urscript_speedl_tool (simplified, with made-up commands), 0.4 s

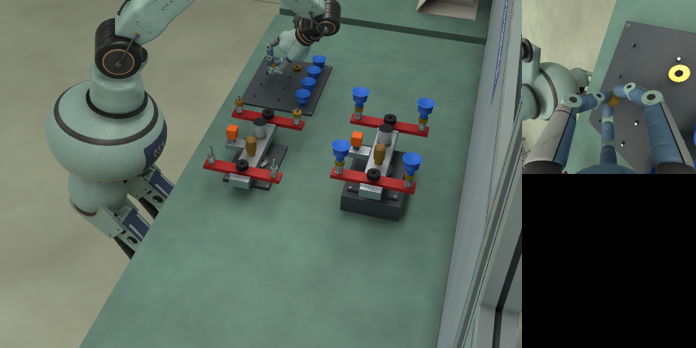R 22 1167 1786, -56 77 30, 68 64 -36, 9, tips 0 -5 143, 16 7 145, -15 6 146. Base. Camera 1230, -1 66 75, 100 1 0

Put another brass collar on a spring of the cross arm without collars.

speedl(in_tool([0.001, -0.007, -0.007, 0.00, 0.00, 0.00]), a=5)
rq_move(255)
set_thumb([0.000, 0.000, 0.002])
set_index([0.000, 0.001, 0.000])
set_middle([0.000, 0.000, 0.000])
set_base([0.000, 0.000, 0.000])
